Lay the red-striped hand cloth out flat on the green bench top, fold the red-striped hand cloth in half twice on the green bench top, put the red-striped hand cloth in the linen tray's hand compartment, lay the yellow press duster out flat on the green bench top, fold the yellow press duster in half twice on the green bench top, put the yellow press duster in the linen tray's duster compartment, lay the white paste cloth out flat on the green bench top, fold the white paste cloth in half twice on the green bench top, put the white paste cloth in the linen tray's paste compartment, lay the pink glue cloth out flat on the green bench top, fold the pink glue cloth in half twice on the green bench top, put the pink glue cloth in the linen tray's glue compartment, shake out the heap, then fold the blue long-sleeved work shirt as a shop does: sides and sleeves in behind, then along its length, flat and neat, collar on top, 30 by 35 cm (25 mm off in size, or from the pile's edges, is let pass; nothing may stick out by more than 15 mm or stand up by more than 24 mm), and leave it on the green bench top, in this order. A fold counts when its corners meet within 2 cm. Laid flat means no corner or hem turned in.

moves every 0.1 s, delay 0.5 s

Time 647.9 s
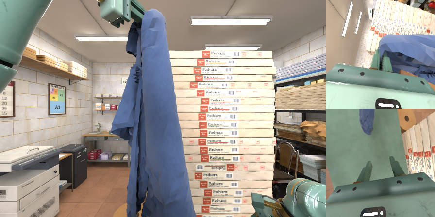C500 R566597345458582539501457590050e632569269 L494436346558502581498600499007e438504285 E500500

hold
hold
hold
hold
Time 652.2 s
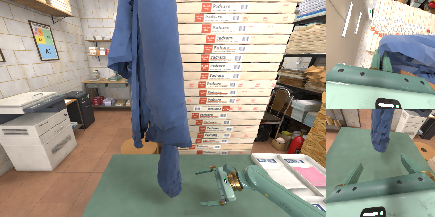C522 R540632348411543516501466594108e611595273 L494428345558502581498600499007e438496284 E500522

R472507504
R472506503501501500503
R474506503
R484503501500500500496
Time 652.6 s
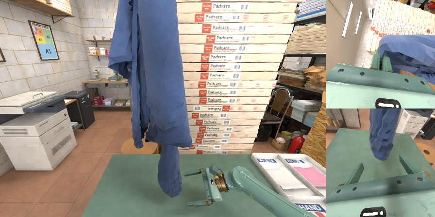C522 R526635350411543516501467594102e602598278 L494428345558502581498600499007e438496284 E500522

hold
R500499500
R500500500500500500460
R500500499500500500460
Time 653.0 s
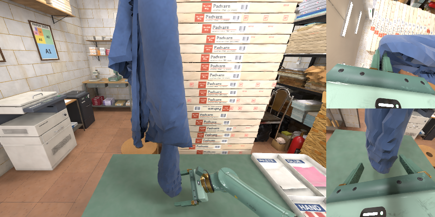C522 R515638351411543517501466594104e595600280 L494428345558503581498600499007e438496284 E500522

R500499499500500499460
R500499499500500499490
R500499500500500500490
R500500499500500500460
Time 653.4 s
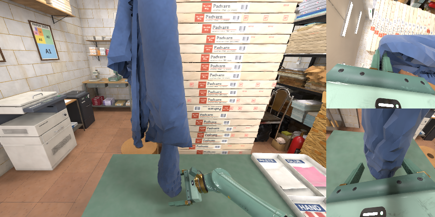C522 R511639352411543517501466594100e592601281 L494428345558502581498600499007e438496284 E500522

R500500499500500500490
R500500499500500500495
R500499500500500500495
R500499500
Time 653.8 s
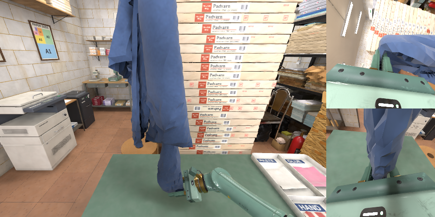C522 R511639352412544516501466594050e592600281 L494428345558502581498600499007e438496284 E500522

hold
hold
hold
hold
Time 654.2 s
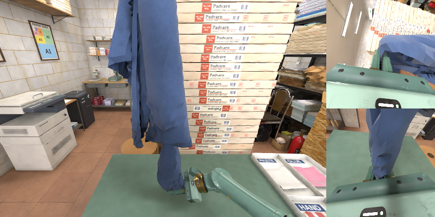C522 R511639352411544516501466594003e592600281 L494428345558502581498600499007e438496284 E500522

hold
hold
hold
hold
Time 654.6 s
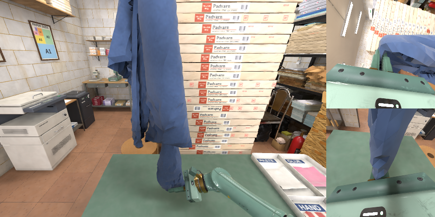C522 R511639352411544516501466594003e592600281 L494428345558502581498600499007e438496284 E500522

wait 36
R518488498503501499500e520492495 L492503500500500500500
R535476496505501498500 L483508500499500500500
R543471495506501497500 L479510501
R542471495506501498500 L479511502499501500500
R542471497506501498500 L479511502
R543471498506501498500 L479511501498501500500
R544470498506501497500 L479511501
R544470497506501497500e529479485 L479510500499500499500
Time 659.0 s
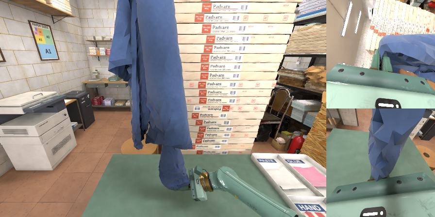C522 R520633351413545520501462592003e603596278 L489430345558503581497600498007e433499286 E500522

R544470497506501498500 L479510500499500500500
R544472497506501498500 L479510501498501500500
R545472498506501497500 L479510501
R543471498506501497500 L479511501499500500500
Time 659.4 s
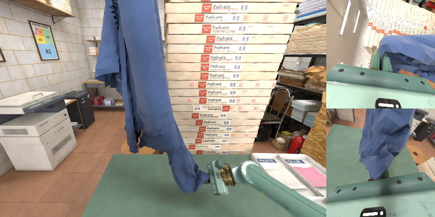C522 R536623350415546525502455589003e614592273 L482435346559505581497600496007e427503288 E500522

R534467499506501498500 L478513501499500500500
R524463500507502498500 L478514500499501500500
R519460500508502498500e512480490 L477515500498501500500
R519460499508502499500 L476515501
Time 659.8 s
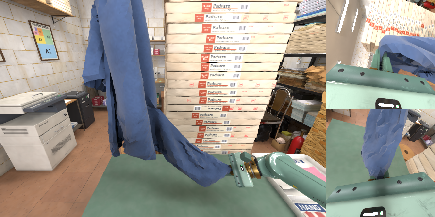C522 R557609349418547532502446584003e627581264 L471440347560507580498600493007e419508289 E500522

R522460499508502499500 L477515501499501500500
R524461500508502498500 L477515501499501500500
R524460500508502498500 L476515501499501499500
R523461500507501498500 L476515501499501500500
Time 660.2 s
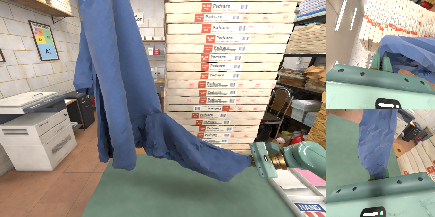C522 R571594349420547538502438578003e633573259 L462446348560508580498600491007e412514289 E500522

R522460500508501498500 L476516501499501500500
R522460499508502499500 L476516501498501500500
R522459499508502499500 L477517501
R521460499508502498500e502487498 L478516499
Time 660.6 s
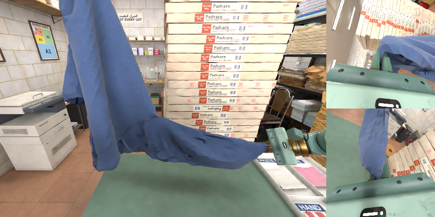C522 R580578349423544546502429571003e637566255 L452453348561510579498599489007e404521288 E500522

R521460500508502498500 L478516499499501500500
R520458500508502499500 L477515499498501500500
R514455500508503499500 L477517500
R508451501510503498500 L477518500499500500500
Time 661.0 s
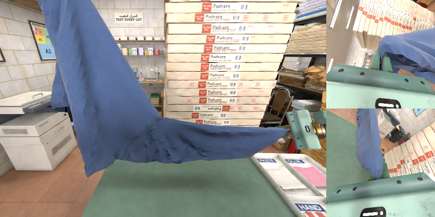C522 R590561349425540553502422562003e638561253 L442460349562512578497599487007e398527287 E500522

R504448500511504498500 L476518500
R502446499511504499500 L475518500499500500500
R503446499511504499500 L476518499
R505447500510503499500 L476518499499500500500
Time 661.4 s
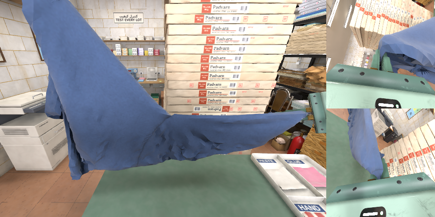C522 R598547349427536558501416554003e639559254 L434467349562513577497599486007e394532285 E500522

R506448500510503499500e494483514 L476518500
R505449499511504499500 L476518501499500500500
R505449499511504499500 L476518501
R504451499510504499500 L478514499499500499500
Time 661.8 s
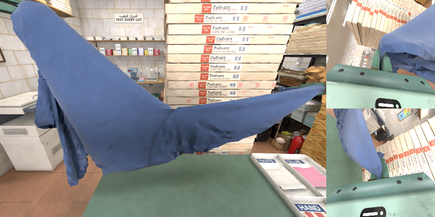C522 R600525349431529567502409541003e637555258 L423476350562514577497599484007e388539281 E500522

R502470498507503500500 L486509499
R501489498503501500500
hold
hold
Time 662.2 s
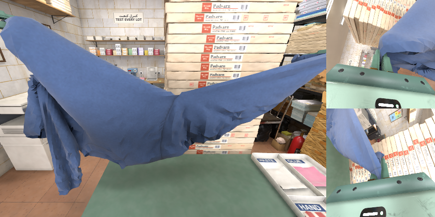C522 R602502349435519574501404527003e634546264 L413483350562515577497598483007e384543277 E500522

hold
R499499499
L499499499
R500499499 L499499499
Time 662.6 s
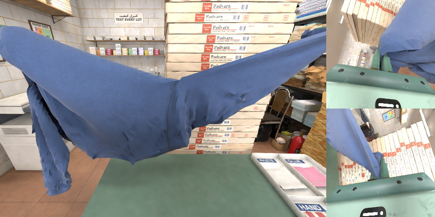C522 R603489349438513577501401517003e632541268 L407487350563515576498598482007e383546275 E500522

hold
hold
hold
hold
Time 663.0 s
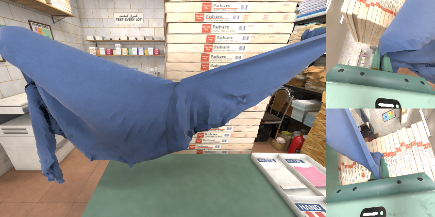C522 R603489349438513577501401517003e632541268 L407487350563515576498598482007e382546275 E500522

hold
hold
hold
hold
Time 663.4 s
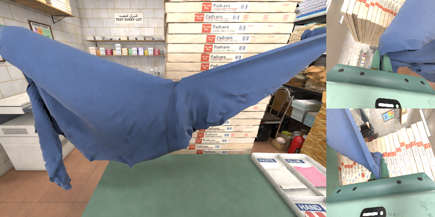C522 R603489349438513577501401517003e632541268 L407487350563515576498598482007e382546275 E500522

E503499
E521496
E552490
E583485
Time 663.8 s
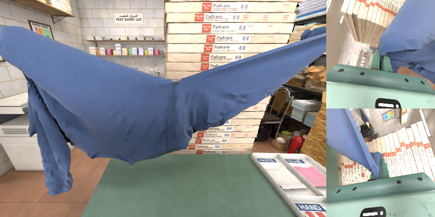C522 R603489349438513577501401517003e632541268 L407487350563515576498598482007e382546275 E500522

E602481
E601481
E578485
L499499499
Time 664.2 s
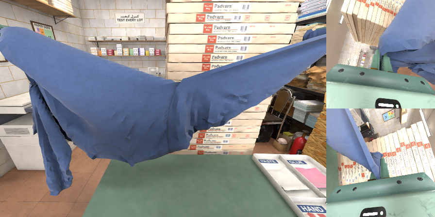C522 R608489345441513580502401517003e633542263 L412487354566515574497598482007e384546280 E502522

hold
L499499499
hold
hold
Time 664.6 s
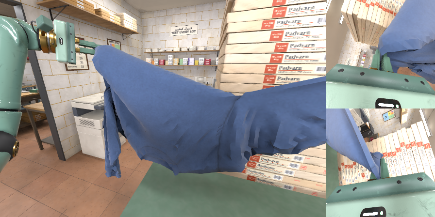C518 R643491302473513595508401515003e638543216 L462489378587515546491598484007e410547319 E523518

hold
hold
hold
hold
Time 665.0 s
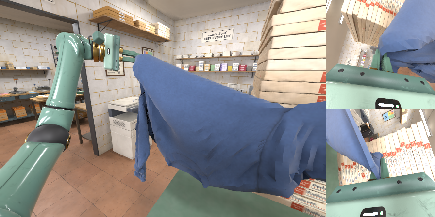C516 R653492279488513598510401514003e634544195 L486489383593515532489598486007e426548332 E532516

hold
hold
hold
hold
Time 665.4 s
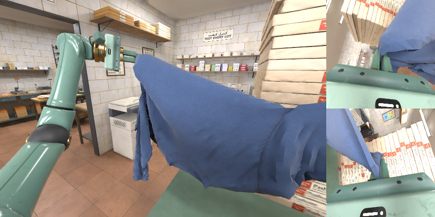C516 R653492279488513598510401514003e634544195 L486489383593515532489598486007e426548332 E532516

hold
hold
hold
hold
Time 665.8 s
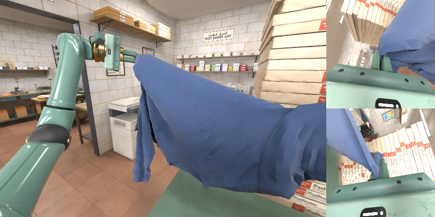C516 R653492279488513598510401514003e634544195 L486489383593515532489598486007e426548332 E532516

hold
hold
hold
hold
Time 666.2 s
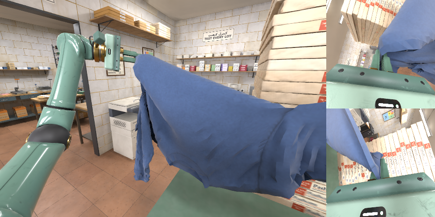C516 R653492279488513598510401514003e634544195 L486489383593515532489598486007e426548332 E532516

hold
hold
hold
hold
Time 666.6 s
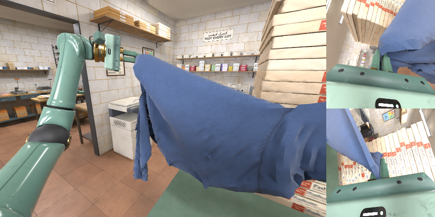C516 R653492279488513598510401514003e634544195 L486489383593515532489598486007e426548332 E532516

hold
hold
hold
hold
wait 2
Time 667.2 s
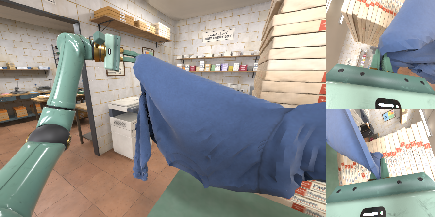C516 R653492279488513598510401514003e634544195 L486489383593515532489598486007e426548332 E532516

hold
hold
hold
hold
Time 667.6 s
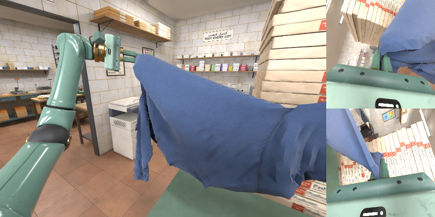C516 R653492279488513598510401514003e634544195 L486489383593515532489598486007e426548332 E532516

hold
hold
hold
hold
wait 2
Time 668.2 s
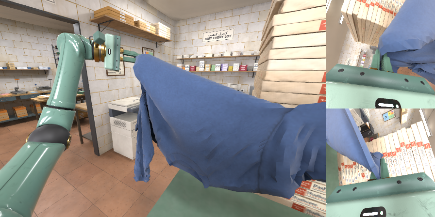C516 R653492279488513598510401514003e634544195 L486489383593515532489598486007e426548332 E532516

hold
hold
hold
hold
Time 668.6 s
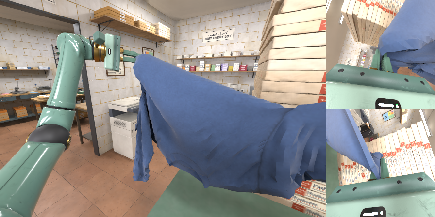C516 R653492279488513598510401514003e634544195 L486489383593515532489598486007e426548332 E532516

hold
hold
hold
hold
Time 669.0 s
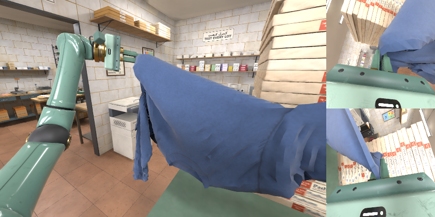C516 R653492279488513598510401514003e634544195 L486489383593515532489598486007e426548332 E532516

hold
E491510
E468535
E437568
E410596
E399608
E406599
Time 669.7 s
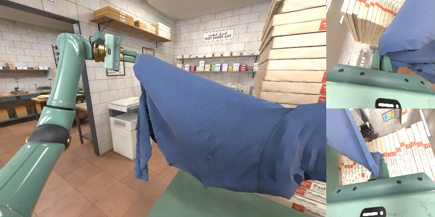C516 R653492279488513598510401514003e634544195 L486489383593515532489598486007e426548332 E532516

E433571
hold
hold
hold
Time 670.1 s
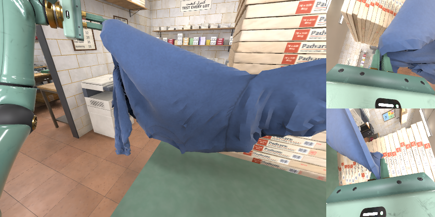C529 R639486309468513594507401516003e638539222 L455484376585515551492598484007e406543314 E520529

hold
hold
hold
hold
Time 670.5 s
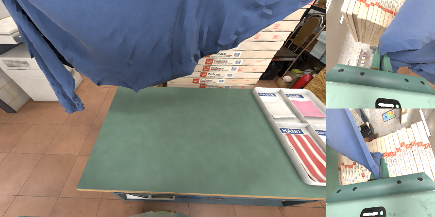C549 R604479351439513578501401517003e632531270 L408476354563515576498598482007e383535280 E501549

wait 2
R502512489496502499500 L503512489496499501500
R504524480492504499500 L507524479491498501500
R505529474490505498500 L510530473490497501500
R505529474489505498500 L510530473490497501500
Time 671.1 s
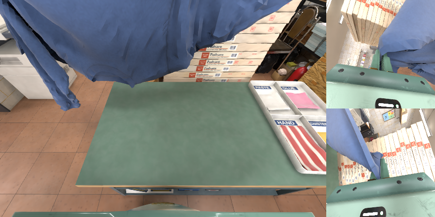C550 R603479352438513577501401517003e632531271 L407476353563515576498598482007e382535279 E500550

R506530476489505498500 L509531475489498501500
R506531477489505498500 L509531477489498501500
R505532476489505498500 L510531477489498501500
R504531474489505498500 L509530475489498501500
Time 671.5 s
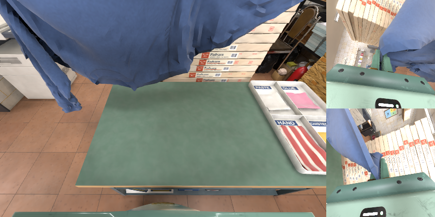C550 R604484349441518579501403523003e635533265 L408481349561521576498597476007e379538274 E500550

R505531473489504498500 L509529474489498501500
R506532475488504497500 L509530473488498501500e489484453
R507533478488504497500 L510533475488499502500e491462436
R507534480488504497500 L511536477488499502500e498452434
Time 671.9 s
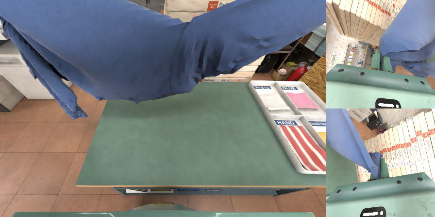C550 R606496339448531580501407537003e641535252 L413495340558532575498592462007e372542262 E500550

R508535479488503497500e499494473 L510538478488498502500
R508536480488503496500 L509540479488498502500
R508535482488503496500 L508538480488498502500
R508535481488503497500 L508538479488498502500
